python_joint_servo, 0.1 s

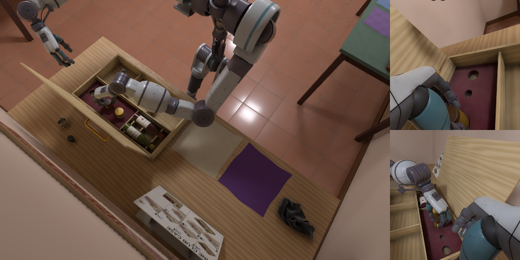R joints 71 82 -70 82 132 -77 -50, 528 -561 1084, -32 27 -91, 65 76 0, 60, tips 21 18 153, 30 98 155, 6 98 155. L joints 49 -1 -64 90 26 -72 18, 553 -327 893, -1 0 -100, -62 79 1, 29, tips 22 -32 153, 30 -79 154, 6 -83 154. Torso joints 560. Base. Camera 906 425 2197, -36 -18 -91, -59 80 8
right.servo_j([1.247, 1.436, -1.227, 1.433, 2.296, -1.349, -0.874])
right.gripper.move(0.060)
right.move_thumb(0.021, 0.018, 0.153)
right.move_index(0.030, 0.098, 0.155)
right.move_middle(0.006, 0.098, 0.155)
left.servo_j([0.853, -0.012, -1.120, 1.566, 0.451, -1.251, 0.320])
left.gripper.move(0.029)
left.move_thumb(0.022, -0.032, 0.153)
left.move_index(0.030, -0.079, 0.154)
left.move_middle(0.006, -0.083, 0.154)
torso.move(0.560)
base.move(0.000, 0.000, 0.000)

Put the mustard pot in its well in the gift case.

left.servo_j([0.851, -0.011, -1.122, 1.565, 0.449, -1.248, 0.319])
left.gripper.move(0.014)
left.move_thumb(0.022, -0.048, 0.149)
left.move_index(0.029, -0.070, 0.152)
left.move_middle(0.006, -0.076, 0.153)
